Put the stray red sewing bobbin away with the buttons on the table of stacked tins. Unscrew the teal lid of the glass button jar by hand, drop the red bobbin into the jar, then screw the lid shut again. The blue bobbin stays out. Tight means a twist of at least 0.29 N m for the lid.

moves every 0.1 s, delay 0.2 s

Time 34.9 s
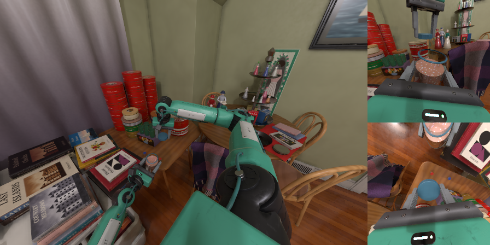C531 R467614401487598513401487499056e564576379 L459630372539500592588528462065e421645231

R505544525494536500500
R504546523495536500500
R504547521496536500500
R504549518496536499500
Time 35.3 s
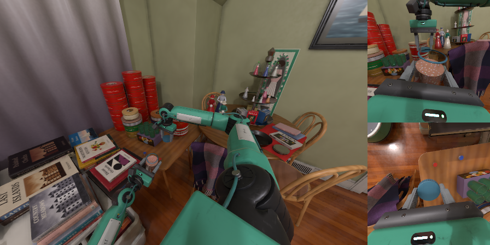C531 R470632415492599508415489552056e561581379 L459630372539500592588528462065e421645231

R504550515496536498500
R503550512496535498500
R502550508497533498500
R502544504499522498500
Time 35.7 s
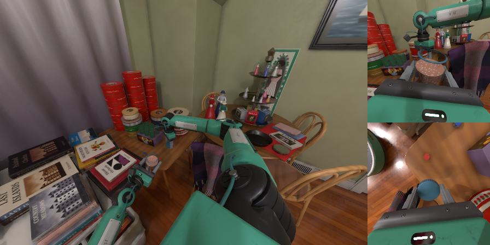C531 R472653424497600503456496590056e555589379 L459630372539500592588528462065e421645230

R501537502500510499500
R500528500
R500518499
R500511498
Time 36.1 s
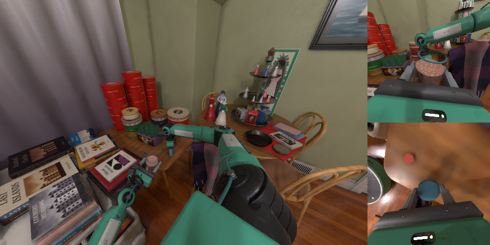C531 R472674428500600500489500599056e549598378 L459630372539500592588528462065e421645230

R500506498
hold
R500499499
hold
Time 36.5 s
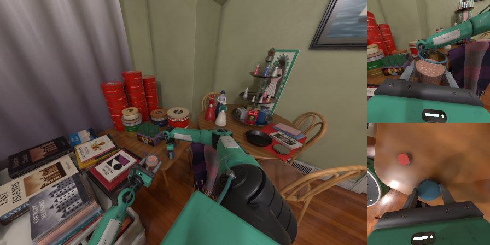C531 R472680428500600500490500599056e547601377 L459630372539500592588528462065e421645230

hold
R500498499
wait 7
R500498499500500500516
hold
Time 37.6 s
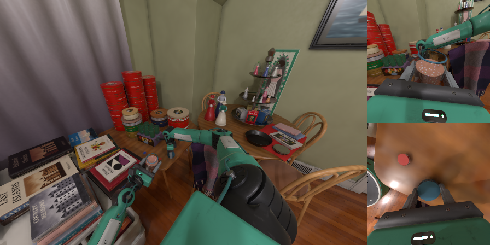C531 R472680428500600500489500599056e547601377 L460630372539500592588528462065e421645230

hold
hold
R501498498
R501493498
R500486498501503500496
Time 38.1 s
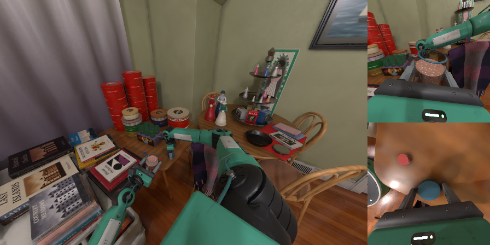C531 R472680428500600500489500599072e547601377 L460630372539500592588528462065e421645230

R498479498502510501500
R496476497504517503493
R491477493505525505500
R487482488505530507493
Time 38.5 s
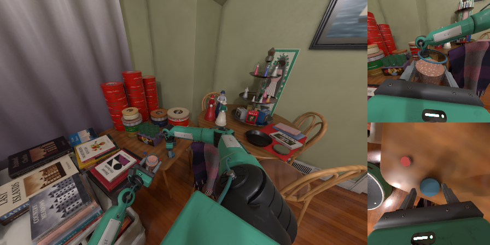C531 R472673427499600502500498600062e549599377 L460630372539500592588528462065e421645230

R483488485506532509500
R481494483505532509494
R480499482504532510500
R481501483503530510497
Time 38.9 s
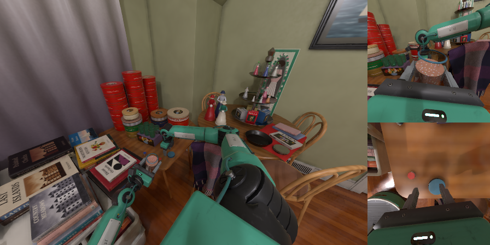C531 R465667423490599513545493589049e554597377 L459630372539500592588528462065e421645230

R484501485503525509500
R488500489502519508500
R493500493501510504500
R496499495500503501500
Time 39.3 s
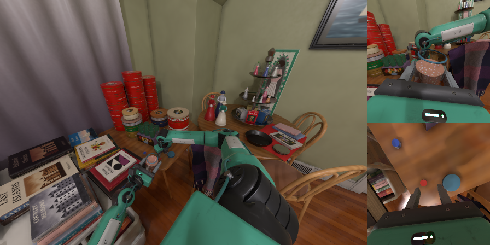C531 R458668416484596523578498563046e554600376 L460630372539500592588528462065e421645231

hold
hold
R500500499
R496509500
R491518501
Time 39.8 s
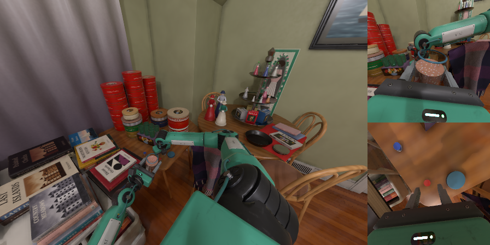C531 R456668415483596524581500559046e554601375 L460630372539500592588528462065e421645231

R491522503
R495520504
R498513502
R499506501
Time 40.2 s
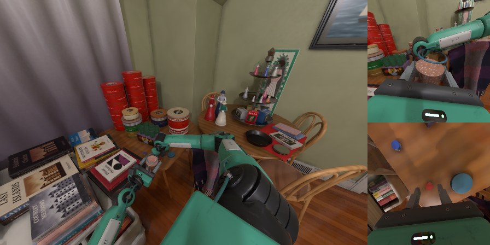C531 R453675416483596524581500559046e550605375 L459630372539500592588528462065e422645231

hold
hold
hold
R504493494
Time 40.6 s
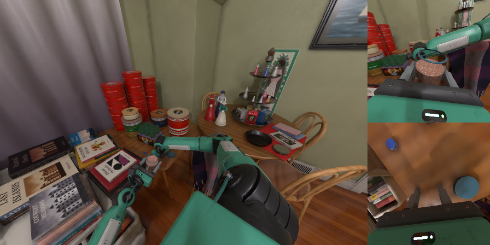C531 R452679417483596524581500559046e548607374 L460630372539500592588528462065e421645231

R508489488
R511491483
R512496480
R510503483
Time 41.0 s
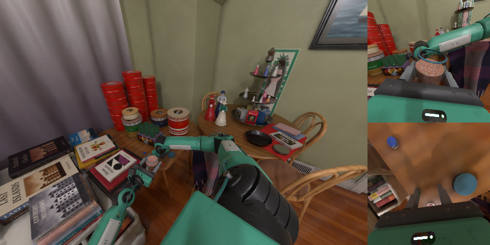C531 R454677414483596524581500559046e551606374 L460630372539500592588528462065e422645230

R507507488
R505505492
R503502496
hold
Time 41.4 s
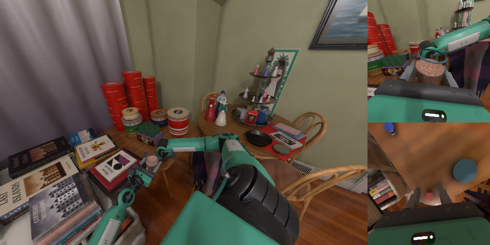C531 R458678408483596524581500559046e556605374 L459630372539500592588528462065e421645231

hold
hold
R503498495
R505498492
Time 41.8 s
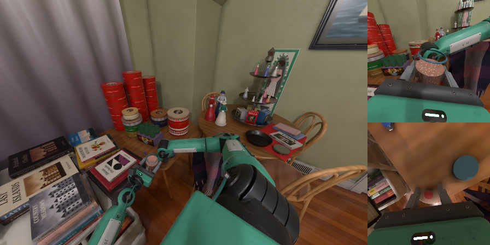C531 R459679407483596524581500559046e556605373 L459630372539500592588528462065e421645231

R504499493
hold
R500499498
hold
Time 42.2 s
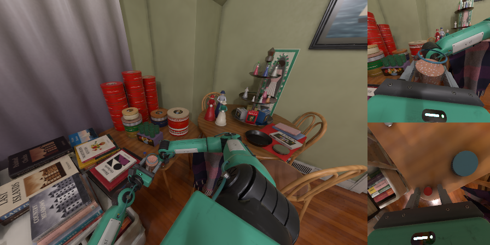C531 R460679405483596524581500559046e558604373 L459630372539500592588528462065e421645231

hold
R500498499500500500460
R500498499500500500460
R500498499500500500462
hold
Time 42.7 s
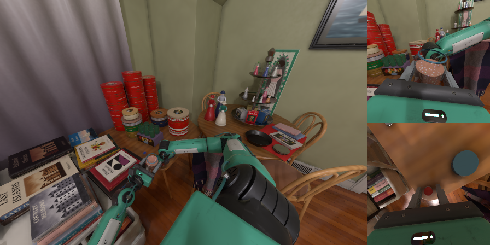C531 R460679405483596524581500559027e558604373 L459630372539500592588528462065e421645231

hold
hold
R501492498
R500478497
R500461497
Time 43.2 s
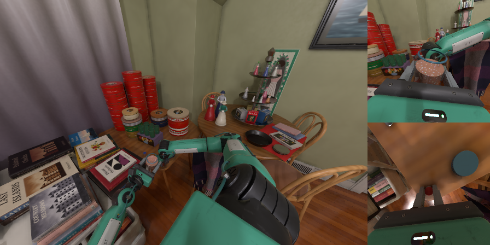C531 R460679405483596523581500559021e558604373 L459630372539500592588528462065e421645231

R500446496500498500500
R500438495500497500500
R500435495500497500500
R500434494500497500500
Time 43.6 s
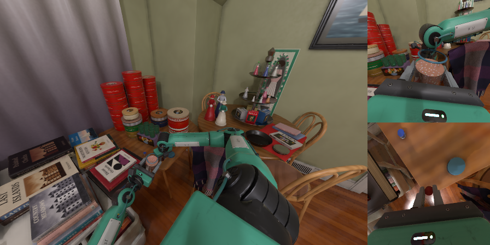C531 R460660403482596524580500560021e560598375 L459630372539500592588528462065e421645231

R499435493500497500500
R499436489500497500500
R499436483500497500500
R499441474500497499500
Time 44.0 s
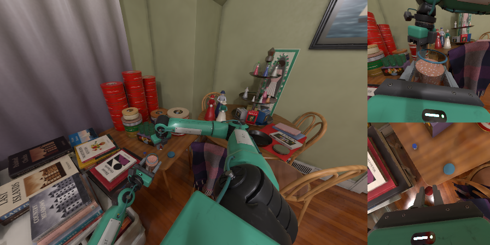C531 R460632401481595523577500564021e562589377 L459630372539500592588528462065e421645231

R498450463499497499500
R497462452499497500500e487495505
R497477442500498500500
R498494442500499500500
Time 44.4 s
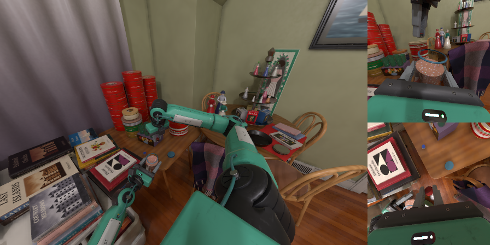C531 R459608388480595522574500567021e559584379 L459630372539500592588528462065e421645231

R498508452
R498516467
R499518483
R500514492
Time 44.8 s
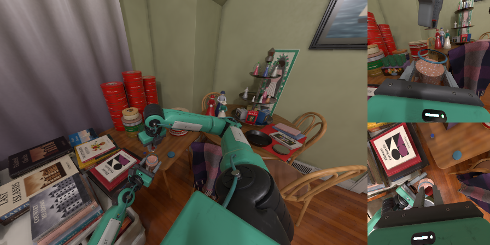C531 R459608366480595522573500568021e553586381 L459630372539500592588528462065e421645231

hold
R500500498
hold
hold
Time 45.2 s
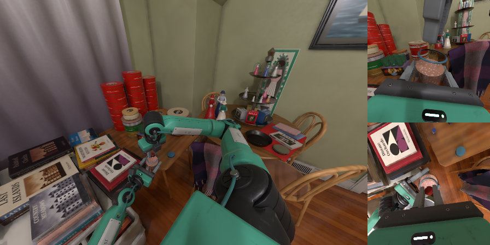C531 R459612364480595522573500568021e553588380 L459630372539500592588528462065e421645231

R500499498500500500517
hold
hold
hold
R501494501
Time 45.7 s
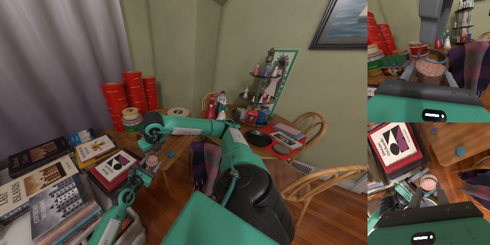C531 R459613363480596521573500568038e553588380 L459630372539500592588528462065e421645231

R502485505
R504481519500497499504
R508482539500493497500
R512489553500489495506
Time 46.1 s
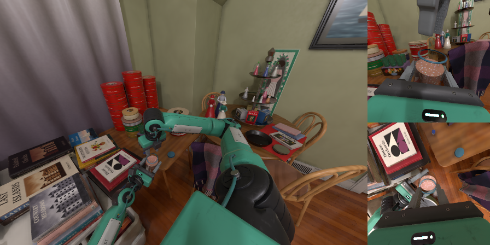C531 R459609366480596521573500569040e553587380 L460630372539500592588528462065e421645231

R513496556499485494500
R513506556499483493506
R512516554499482493500
R511527548498482494506
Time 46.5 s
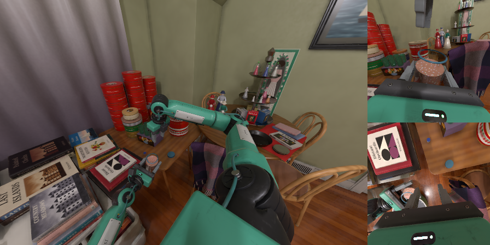C531 R464605389484597516558496581054e560581380 L459630372539500592588528462065e421645231

R510537542498482494500
R509546535499482494506
R507552528499482495500
R506554524498482495507
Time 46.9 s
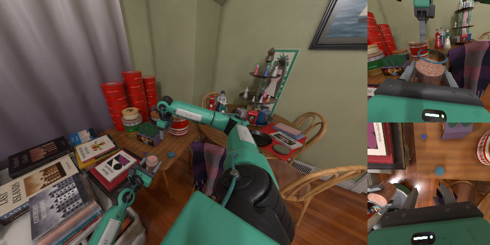C531 R468619411490599509533495594066e561582379 L459630372539500592588528462065e421645231

R506555522497482495500
R506557520497482495505
R505557517498483496500
R504552512498487497500
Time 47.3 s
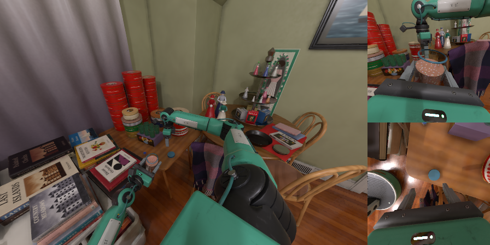C531 R471644422496600503505498600078e557589379 L459630372539500592588528462065e421645230

R502544507
R500531502
R500517499501499500500
R501507498
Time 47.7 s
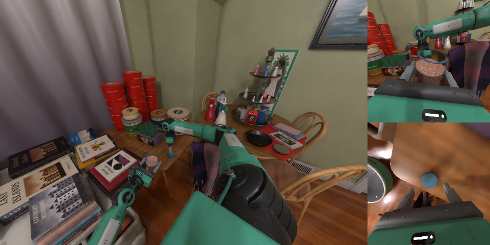C531 R473665428500600499491501600078e550597378 L459630372539500592588528462065e421645230

hold
hold
hold
R499509500
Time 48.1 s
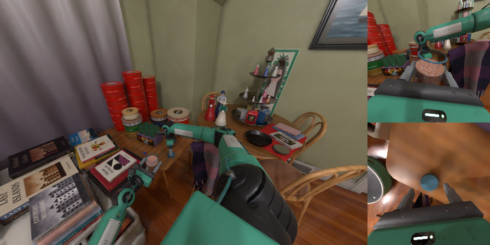C531 R473669428500600500490500599078e550598377 L459630372539500592588528462065e421645230

R499519500
R499522499
R499519500
R499512499
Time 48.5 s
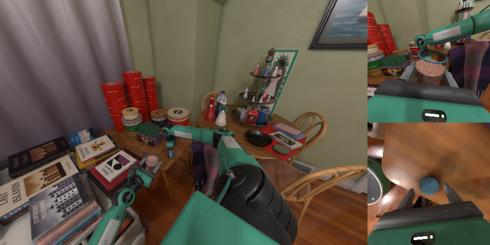C531 R472675428500600499490501599078e548600377 L459630372539500592588528462065e421645230

R500505498
R501501499
hold
hold
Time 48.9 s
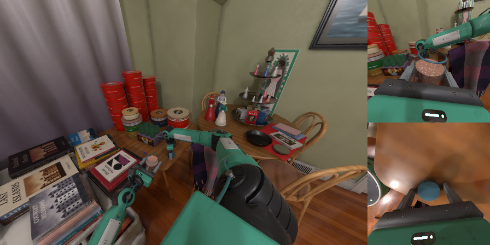C531 R472680428500600500490500599078e546603376 L460630372539500592588528462065e421645230

R500498499500500500460
R500498499500500500460
R500498499501501500460
R500498499501501500490
R500496498500500500490
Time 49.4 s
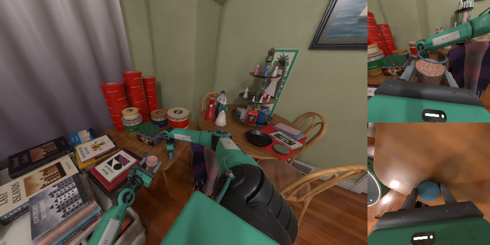C531 R472680428500600500490500599061e546603376 L460630372539500592588528462065e421645230

R500485498500500500490
R500471498500498500500
R499454495500492501500
R499442492501485502500
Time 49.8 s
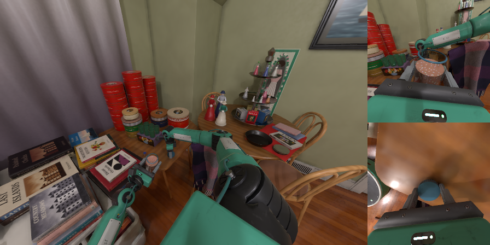C531 R472678428500600500490500600056e547602376 L460630372539500592588528462065e421645230

R498437488502480502500
R497439482502478501500
R495441478503478501500
R494442474503478501500
